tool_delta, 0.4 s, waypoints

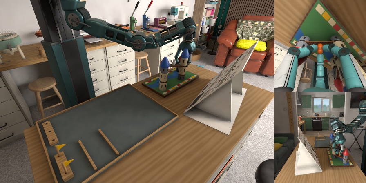R 276 380 864, -10 99 1, -62 -6 -78, 16, tips 0 -17 152, 13 8 152, -15 8 152. Base. Camera 470, -1 56 83, 100 2 0

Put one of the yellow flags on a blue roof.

R500501478500500500505t500498501i502502500m498501500
